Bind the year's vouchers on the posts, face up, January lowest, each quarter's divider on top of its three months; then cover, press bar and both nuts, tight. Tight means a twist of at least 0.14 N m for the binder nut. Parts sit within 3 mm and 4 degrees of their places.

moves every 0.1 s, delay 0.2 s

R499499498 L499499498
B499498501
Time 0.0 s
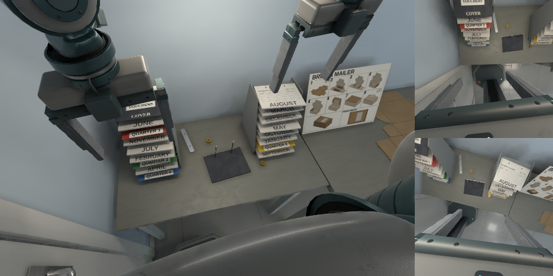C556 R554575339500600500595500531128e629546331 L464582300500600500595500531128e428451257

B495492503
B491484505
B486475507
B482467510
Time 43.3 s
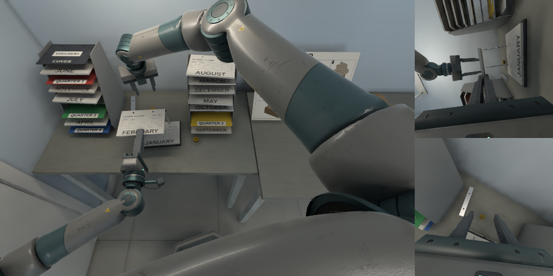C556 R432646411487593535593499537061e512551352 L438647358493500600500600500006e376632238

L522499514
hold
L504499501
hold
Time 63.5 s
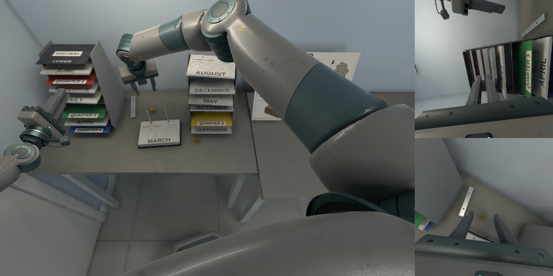C556 R432646411487593535593499537061e513551352 L370620383501500600500600500012e348598236

L501499520
L502499518
L501498516
L502498511
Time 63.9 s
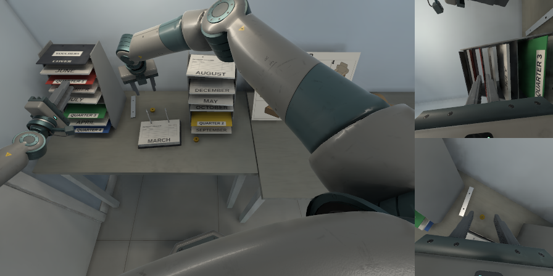C556 R432646411487593535593499537061e513551352 L370620392501500600500600500012e351599244

hold
hold
hold
hold
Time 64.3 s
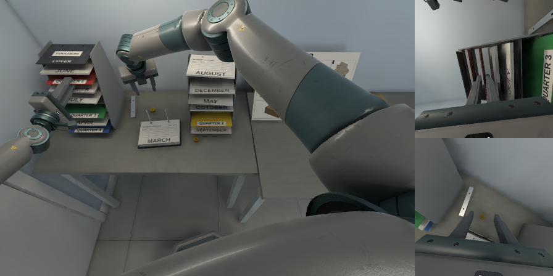C556 R432646411487593535593500537061e513551352 L370620397501500600500600500012e352600248

hold
hold
hold
hold
L501498499500500500487
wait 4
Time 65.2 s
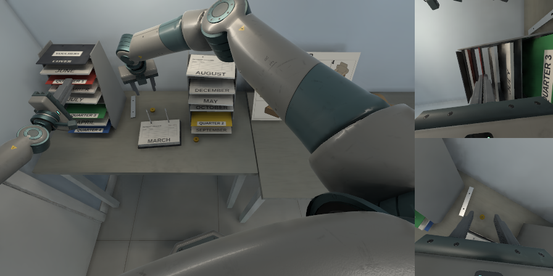C556 R432646411487593535593500537061e513551352 L370620397501500600500600500001e352600248

L502498499
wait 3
L501496495
L501495489
L502495474
L502497460e487492470
L502498451
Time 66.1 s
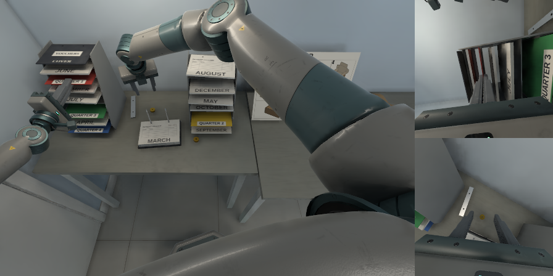C556 R432646411487593535593500537061e513551352 L370619395501500600500600500001e351599247

L502497448
L504497449
L507497450
L515498453e493490468
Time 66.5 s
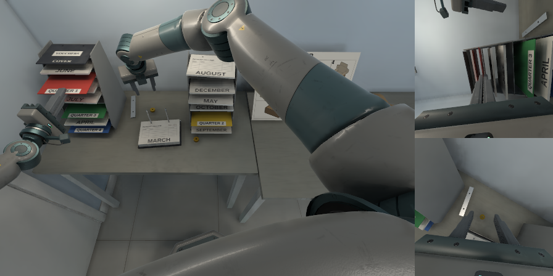C556 R432646411487593535593500537061e513551352 L370619380500501600500600499001e346596234

L525500457
L536505464
L543511472501499500500
L548517480501498500500
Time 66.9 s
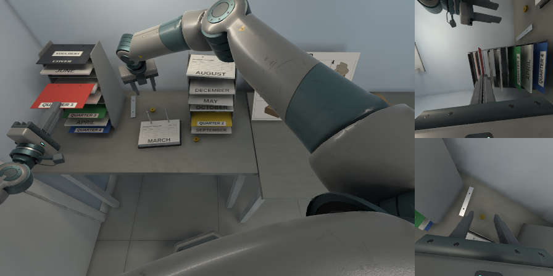C556 R432646411487593535593500537061e513551352 L374619364500501600500600499001e343592221

L552522486501497500500e515531512
L553525490500497500500
L554525491500497500500
L553526491500497500500
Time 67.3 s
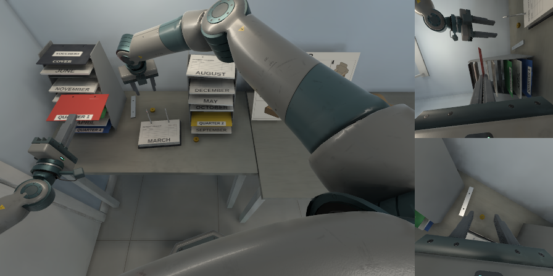C556 R432646411487593535593500537061e513552352 L389625355498500600500600500001e346598221

L553526490
L552527491500497500500e532540514
L552525493
L551522498500497501500
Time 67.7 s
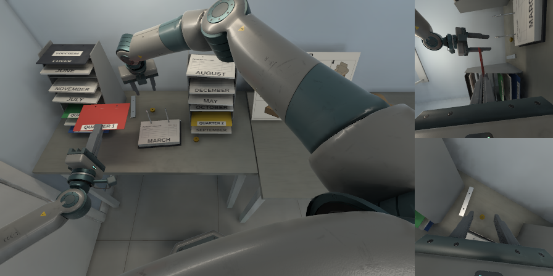C556 R432646411487593535593500537061e513551352 L408634352495500600501600500001e355612226

L548518503
L544513509e534529523
L539509514
L537506520
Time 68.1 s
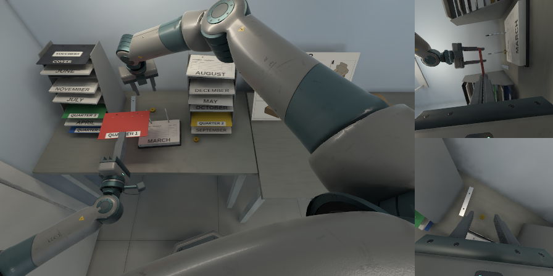C556 R432646411487593535593500537061e512552352 L427644351491500600500600500001e370628232

L536505523500500500500e531516529
L536504524
L534503523
L526502517
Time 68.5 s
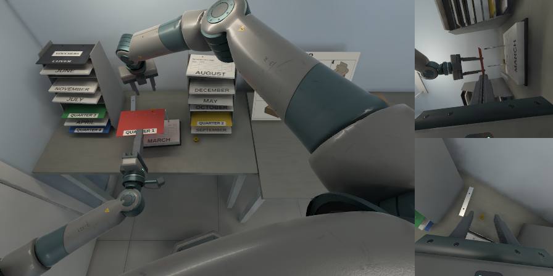C556 R432646411487593535593499537061e512551352 L438646357491500600500600500001e378633239

L516501510
L507500504
L503499501
hold
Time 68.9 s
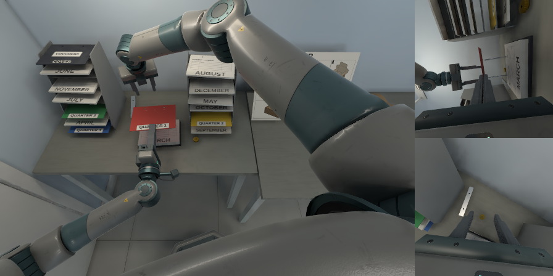C556 R432646411487593535593500537061e512552352 L447648364491500600500600500001e386637246

hold
L501501499
L500502498
L500504498
L500504498
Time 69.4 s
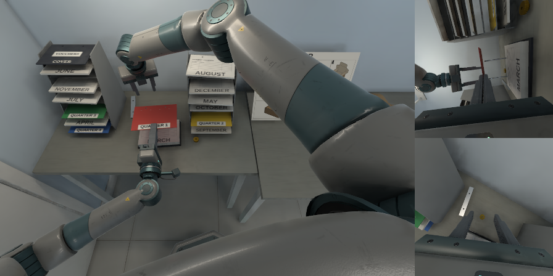C556 R432646411487593535593500537061e512552352 L448648364491500600500600500001e387637246

L501505499
L501505499
L501504499
L501504499
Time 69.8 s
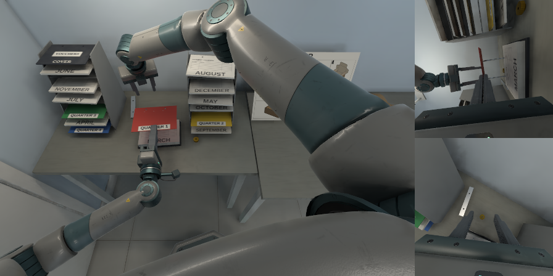C556 R432646411487593535593500537061e512552352 L448650364491500600500600500001e387638246

L501502499
hold
hold
hold
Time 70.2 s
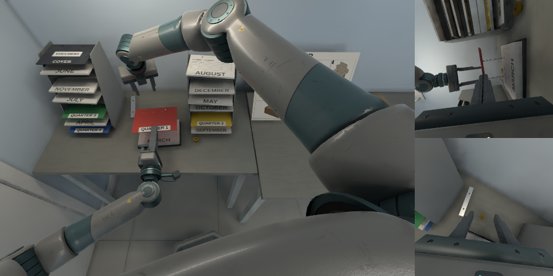C556 R432646411487593535593500537061e512552352 L448651364491500600500600500001e388638245

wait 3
L500499500
hold
hold
L501506499500500500514e500499503
L501512499500500500507
L501516499
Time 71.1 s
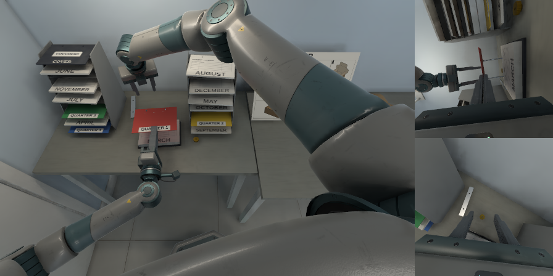C556 R432646411487593535593500537061e512552352 L448651364491500600500600500001e388638245

L501517499499500500500
L501517499495500499500
L502517499492500499503
L501517499489500499500
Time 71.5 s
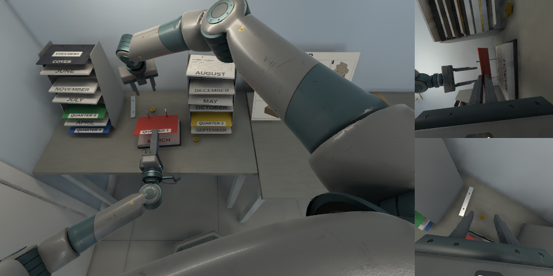C556 R432646411487593535593500537061e512552352 L447657364491501600500600499006e389639245

L501517499488501499504
L501517498488501499500
L501516498489500499500
L501511498492500500500
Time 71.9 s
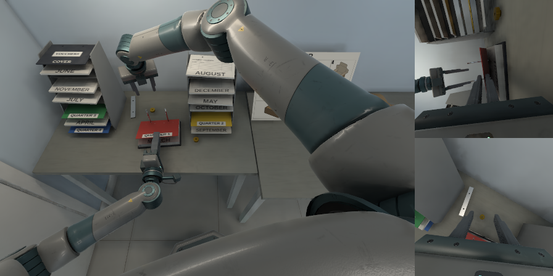C556 R432646411487593535593500537061e512552352 L448664364492514599501599486011e388639245

hold
hold
hold
L501499494500500500504
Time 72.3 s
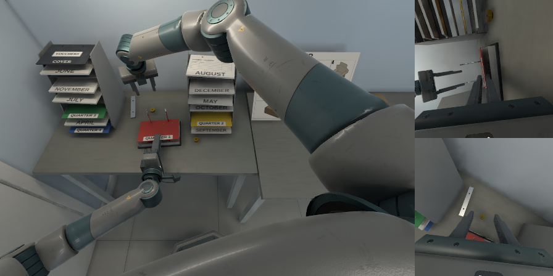C556 R432646411487593535593500537061e512552352 L448667363492522597501597478011e388638246

L502499489e497500497
L502499484
L502499483
L502499483
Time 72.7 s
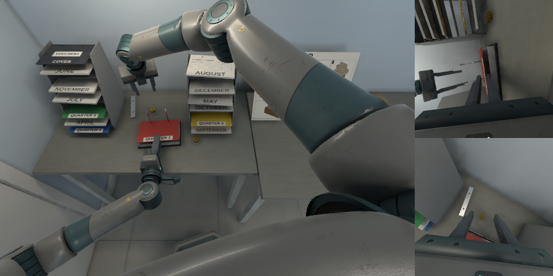C556 R432646411487593535593500537061e512551352 L448667361492523597502597477015e387638245

L502499485
L502499490
L501499495500500500503
L501499498
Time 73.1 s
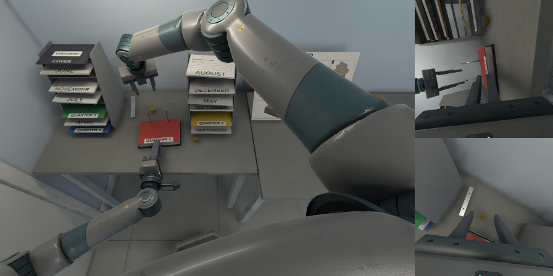C556 R432646411487593535593500537061e512551352 L448667356492523597502597477015e386638242

L501499499500500500496
hold
hold
hold
